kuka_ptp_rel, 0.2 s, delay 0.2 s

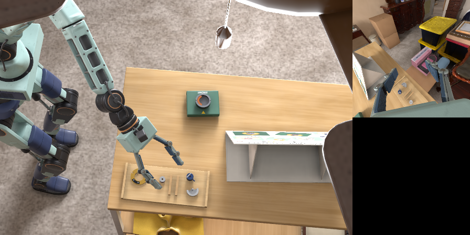R joints -8 31 -50 107 -76 -13 -91, 602 -378 1136, 62 -50 -60, -56 -82 10, 91. Torso joints 405. Camera 655 -930 2807, -2 40 -92, 100 9 1

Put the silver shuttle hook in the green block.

PTP_REL {A1 0.80, A2 5.13, A3 3.11, A4 -2.90, A5 -2.17, A6 0.46, A7 6.73}
GRIP(76.8)
